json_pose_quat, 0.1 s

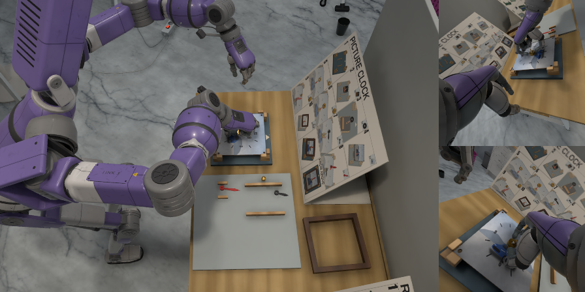R 582 -41 37, 0 0 -100, 100 -2 0, 14, tips 17 26 107, 18 67 108, 7 44 65, -10 42 58. L 616 151 78, 0 -1 -100, -49 87 -1, 16, tips 15 -25 125, 15 -68 125, 6 -43 74, -10 -41 66. Base. Camera 441 -651 1043, 6 50 -86, 98 -18 -4
{"right": {"position": [0.582, -0.041, 0.037], "rotation": [0.001, 0.715, 0.699, -0.001], "gripper": 0.014, "thumb": [0.017, 0.026, 0.107], "index": [0.018, 0.067, 0.108], "middle": [0.007, 0.044, 0.065], "ring": [-0.010, 0.042, 0.058]}, "left": {"position": [0.616, 0.151, 0.078], "rotation": [0.000, -0.255, 0.967, -0.003], "gripper": 0.016, "thumb": [0.015, -0.025, 0.125], "index": [0.015, -0.068, 0.125], "middle": [0.006, -0.043, 0.074], "ring": [-0.010, -0.041, 0.066]}, "base": [0.000, 0.000, 0.000]}

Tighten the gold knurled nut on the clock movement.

{"right": {"position": [0.584, -0.040, 0.038], "rotation": [-0.001, 0.549, 0.836, -0.002], "thumb": [0.017, 0.027, 0.107], "middle": [0.007, 0.044, 0.071], "ring": [-0.010, 0.040, 0.064]}, "left": {"position": [0.616, 0.151, 0.077], "gripper": 0.015, "thumb": [0.015, -0.026, 0.125], "index": [0.014, -0.068, 0.125], "middle": [0.006, -0.044, 0.075]}}
